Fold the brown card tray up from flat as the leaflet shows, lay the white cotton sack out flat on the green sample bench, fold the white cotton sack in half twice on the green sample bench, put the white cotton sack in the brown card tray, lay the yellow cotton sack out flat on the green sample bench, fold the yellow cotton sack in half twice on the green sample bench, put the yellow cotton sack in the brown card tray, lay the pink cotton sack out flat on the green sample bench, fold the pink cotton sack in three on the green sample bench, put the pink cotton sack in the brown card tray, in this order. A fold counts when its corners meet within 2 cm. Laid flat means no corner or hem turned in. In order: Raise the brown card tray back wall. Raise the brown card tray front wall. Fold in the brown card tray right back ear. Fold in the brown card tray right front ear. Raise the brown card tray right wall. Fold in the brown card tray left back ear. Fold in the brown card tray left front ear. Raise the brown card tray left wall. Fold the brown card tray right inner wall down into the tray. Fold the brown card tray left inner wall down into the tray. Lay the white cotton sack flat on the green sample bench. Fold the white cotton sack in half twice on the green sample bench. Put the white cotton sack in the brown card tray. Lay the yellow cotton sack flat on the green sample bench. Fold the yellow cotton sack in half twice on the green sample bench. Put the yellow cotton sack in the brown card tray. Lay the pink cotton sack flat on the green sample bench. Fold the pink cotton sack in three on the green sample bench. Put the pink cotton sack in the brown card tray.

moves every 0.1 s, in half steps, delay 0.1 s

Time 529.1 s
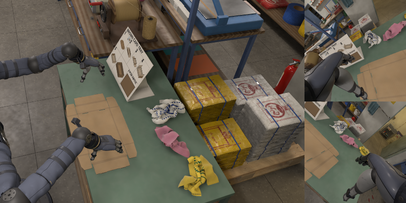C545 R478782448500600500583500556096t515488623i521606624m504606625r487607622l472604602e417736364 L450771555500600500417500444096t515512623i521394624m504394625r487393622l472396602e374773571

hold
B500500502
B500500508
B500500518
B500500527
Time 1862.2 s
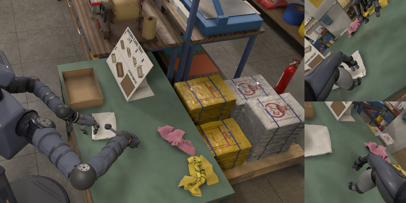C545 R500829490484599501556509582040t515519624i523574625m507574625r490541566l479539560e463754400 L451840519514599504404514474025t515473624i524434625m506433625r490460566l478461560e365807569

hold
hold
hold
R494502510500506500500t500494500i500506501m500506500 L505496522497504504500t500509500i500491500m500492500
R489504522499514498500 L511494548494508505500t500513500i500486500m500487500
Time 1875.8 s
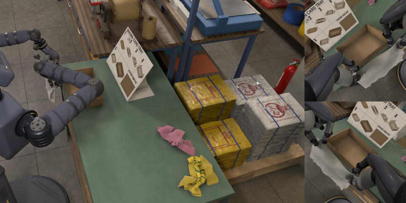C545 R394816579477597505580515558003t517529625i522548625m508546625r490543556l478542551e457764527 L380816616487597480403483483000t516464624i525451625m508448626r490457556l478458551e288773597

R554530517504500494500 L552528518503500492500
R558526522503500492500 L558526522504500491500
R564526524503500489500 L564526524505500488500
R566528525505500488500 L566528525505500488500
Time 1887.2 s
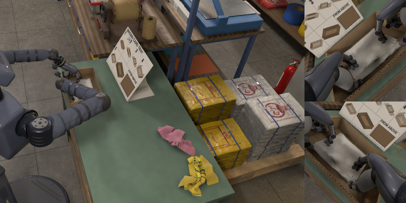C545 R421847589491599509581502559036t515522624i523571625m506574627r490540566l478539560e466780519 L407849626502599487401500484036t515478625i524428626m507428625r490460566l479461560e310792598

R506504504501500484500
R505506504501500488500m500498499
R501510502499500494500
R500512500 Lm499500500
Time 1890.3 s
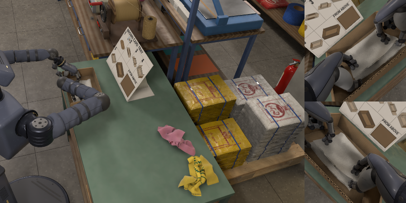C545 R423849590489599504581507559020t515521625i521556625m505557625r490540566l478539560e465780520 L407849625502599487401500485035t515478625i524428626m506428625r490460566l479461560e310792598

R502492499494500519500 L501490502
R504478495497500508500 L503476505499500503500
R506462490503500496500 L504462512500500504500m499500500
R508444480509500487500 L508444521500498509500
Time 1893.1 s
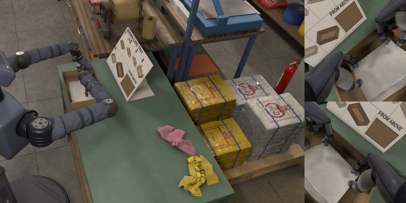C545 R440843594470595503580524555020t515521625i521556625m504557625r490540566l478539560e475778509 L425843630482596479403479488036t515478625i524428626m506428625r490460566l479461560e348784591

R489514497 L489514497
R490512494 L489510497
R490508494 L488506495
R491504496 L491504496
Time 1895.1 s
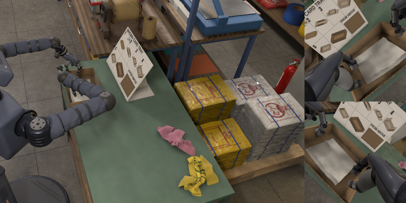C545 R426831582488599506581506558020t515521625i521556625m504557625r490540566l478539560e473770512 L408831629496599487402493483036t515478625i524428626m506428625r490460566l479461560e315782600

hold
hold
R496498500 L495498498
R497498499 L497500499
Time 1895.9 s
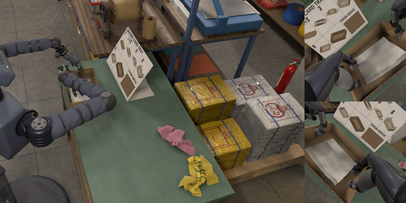C545 R426831582487599506581507558020t515521625i521556625m504557625r490540566l478539560e473770512 L408831629495599487402493483036t515478625i524428626m506428625r490460566l479461560e315782600

R500480500t500504500i503512500m502511500 L499480498t500502500i500498500m500498500
R506462499500498500500t500496500i503521500m502520500 L498462496500498500500
R529454496501490497500t500493500i502520500m501520500 L493452481502490499500t500502500
R555456492499484494500i501512500 L486452464504480500500
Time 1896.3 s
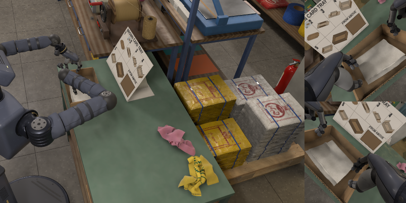C545 R427827582488599506581507559029t515523625i523566626m506567626r490540566l478539560e473768512 L408827629495599487402493482038t515480625i524426626m506426625r490460566l479461560e314780600

R576462490499480494500 L481456454505474502500
R587470489498476492500m500501500e541478430 L478464448506470504500
R589472490498474492500 L480468447506470504500
R588472489498474492500 L480468447506470504500e472466498
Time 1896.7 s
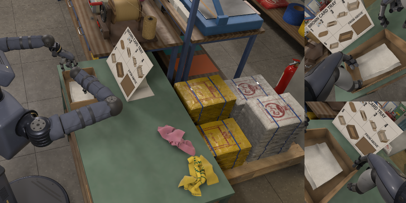C545 R444818580493600503569503572048t515515625i524578626m506579626r490540566l478539560e481763499 L403817619496600491408493462040t515480625i524426626m506426626r490460566l479461560e305774600

R588474489498476492500 L477468447506468504500e479466497
R587476489498476492500 L478468448505470502500e487472497
R571480490498480492500 L483474457505476502500e495480498
R551484494499486494500 L487482471504482503500e502484499
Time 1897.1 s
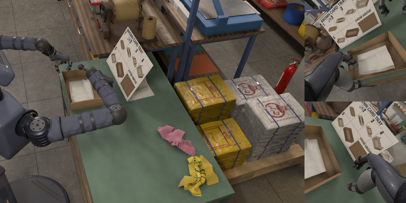C545 R463813577498600501555501583048t515515625i524578626m506579626r490540566l478539560e487761485 L399810608497600495419495442040t515480625i524426626m506426626r490460566l479461560e300767600

R526492498 L493492486501490502500
R507498501500498500500
L500500500
hold
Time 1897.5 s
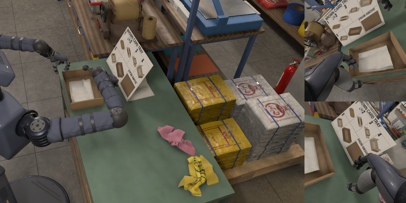C545 R468811577500600500551500586048t515515625i524578626m506579626r490540566l478539560e488761481 L397809605496600497423495437040t515480625i524426626m506426626r490460566l479461560e300765600

hold
hold
R502500499 L502500499
L504502498
R502502499
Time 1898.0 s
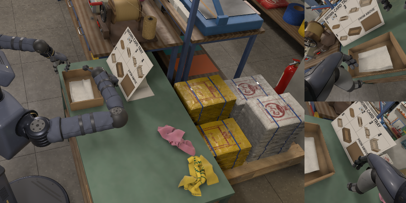C545 R469811577500600500551500586048t515515625i524578626m506579626r490540566l478539560e488761481 L398808605496600496423495437040t515480625i524426626m506426626r490460566l479461560e300765600

hold
R500500500
hold
B500500498
B500500491
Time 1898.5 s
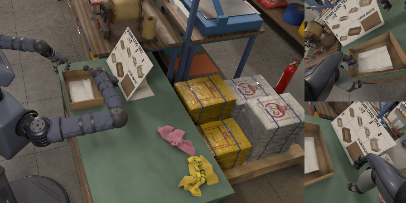C545 R469812577500600500551500586048t515515625i524578626m506579626r490540566l478539560e488761480 L398809605496600496423495437040t515480625i524426626m506426626r490460566l479461560e300765600

B500500478
R504500498 B500500464
R504500495 L505498497 B500500453
R504500495 B500500443
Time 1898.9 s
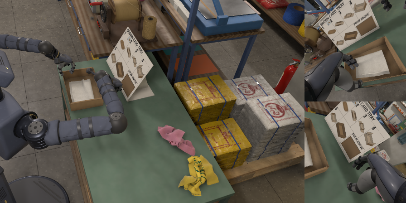C545 R476811567500600500558500582048t515515625i524578626m506579626r490540566l478539560e488761472 L408809601496600497418495443040t515480625i524426626m506426626r490460566l479461560e308765603

B500500435
B500500429
R499500498 B500500426
L501500497 B500500424
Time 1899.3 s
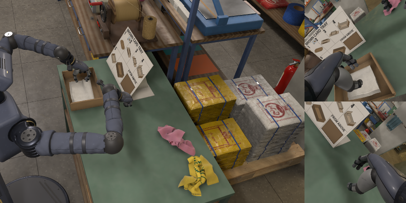C545 R493811540500600500573500568048t515515625i524578626m506579626r490540566l478539560e485761446 L433809586495600497408495461040t515480625i524426626m506426626r490460566l479461560e333765608

B500500425
B500500428
L498500501 B500500434
B500500441
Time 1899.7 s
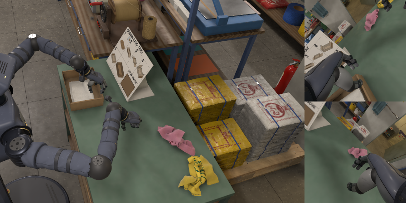C545 R504812507500600500586500550048t515515625i524578626m506579626r490540566l478539560e475761416 L456809565495600499402495482040t515480625i524426626m506426626r490460566l479461560e364765609

B500500450
B500500461
R499498503 L499500503 B500500474
L497500504 B500500487
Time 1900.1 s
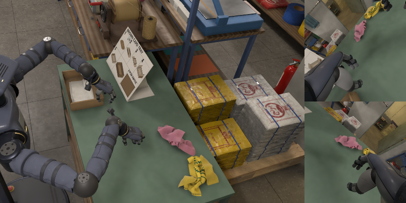C545 R507812485500600501593500538048t515515625i524578626m506579626r490540566l478539560e465761398 L467809550495600500400495496040t515480625i524426626m506426626r490460566l479461560e385765605

R498498505 L496500506
hold
hold
hold
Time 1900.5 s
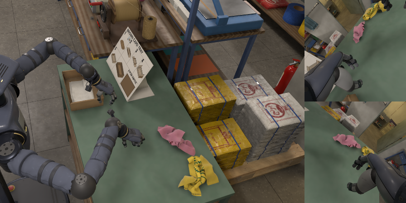C545 R507811483500600500593500537048t515515625i524578626m506579626r490540566l478539560e463761395 L468809549495600500400495497040t515480625i524426626m506426626r490460566l479461560e388766605

R503502496
R515506486501504497500 L504498494500504500500
R532514470501508497500 L508496485499508498500
R553524450500512496500 L514494475499514498500
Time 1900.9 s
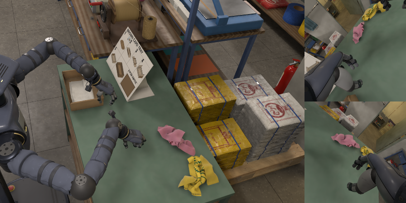C545 R509812482501600501594499535048t515515625i524578626m506579626r490540566l478539560e463762395 L468808548495600499400495499040t515480625i524426626m506426626r490460566l479461560e388766604

R569530438501514493500 L519492468501518497500
R575532432503516492500 L520490465501518497500
R575532431503518492500e489512479 L519490466499518498500
R575532431501518493500 L519490468498518496500
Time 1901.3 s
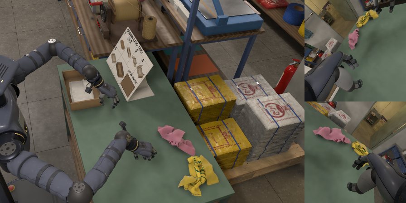C545 R524819468505600501597494524048t515515625i524578626m506579626r490540566l478539560e461766390 L472807541496600500401496512040t515480625i524426626m506426626r490460566l479461560e392766602

R575530435501516493500 L519490468500518496500e521494485
R575532435503516492500 L519490466500520496500
R574532433503518492500 L518492469499518498500
R559526445501514493500 L515494472499514498500
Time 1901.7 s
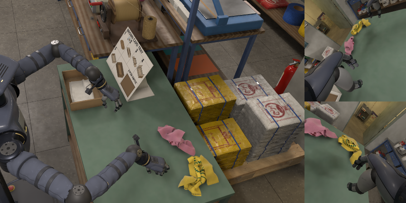C545 R541826453511599502599489512048t515515625i524578626m506579626r490540566l478539560e460769388 L477805534499600500403499526040t515480625i524426626m506426626r490460566l479461560e397765598

R542516463499510494500 L511496481499510498500
R520508483 L504498491499506498500
R504502495
L498498501
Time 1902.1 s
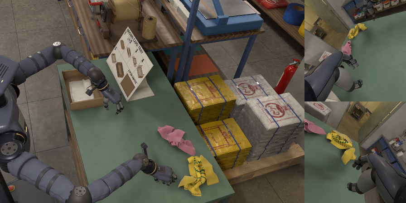C545 R549829446514599501599486506048t515515625i524578626m506579626r490540566l478539560e460771388 L479804530500600500405500532040t515480625i524426626m506426626r490460566l479461560e400765596

hold
R502500499
R512508501501498502500
R522516504501496502500
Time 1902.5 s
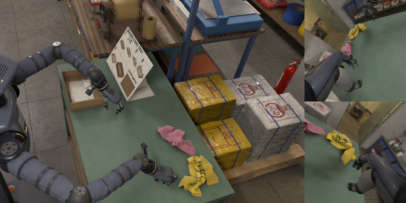C545 R549829446514599501599486506048t515515625i524578626m506579626r490540566l478539560e460771388 L479804530500600500405500532040t515480625i524426626m506426626r490460566l479461560e400765596

R536526504499494503500
R547534503499492503500
R552538505500490504500
R551536503500492504500
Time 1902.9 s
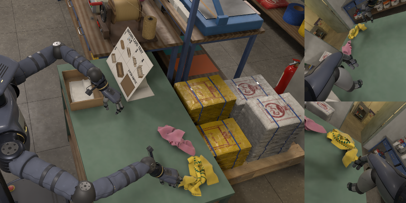C545 R557836447511599501599489511048t515515625i524578626m506579626r490540566l478539560e463774395 L479804530500600500405500532040t515480625i524426626m506426626r490460566l479461560e400765596

R542530503499494503500
R529520503500494500500
R514510502
hold
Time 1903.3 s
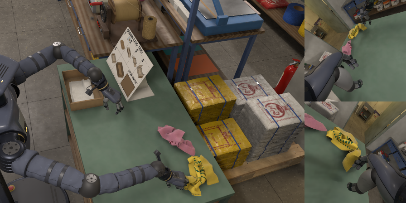C545 R565841448508600502598491516048t515515625i524578626m506579626r490540566l478539560e467779406 L479804530500600500405500532040t515480625i524426626m506426626r490460566l479461560e400765596

hold
hold
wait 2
R501498497
hold
